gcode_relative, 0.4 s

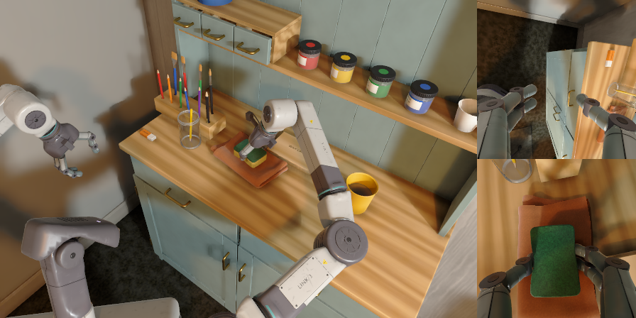R 766 -411 870, 33 23 -92, 59 -81 0, 50, tips 0 -36 146, 12 32 147, -12 32 147. L 700 75 961, 24 -25 -94, 66 -67 34, 61, tips 0 39 145, 12 -38 147, -12 -39 147. Camera -78 -240 1727, 68 -11 -72, -14 -99 2

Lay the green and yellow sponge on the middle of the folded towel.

T1 G91 G1 X0.3 Y-0.2 Z-5.9 A0.0 B0.0 C0.0 S28.8
T1 M100 (thumb) 0.0 6.0 -0.7
T1 M100 (index) 0.0 -3.4 -1.1
T1 M100 (middle) 0.0 -4.3 -0.9
T2 G91 G1 X0.0 Y0.1 Z0.0 A0.0 B0.0 C0.0 S60.3
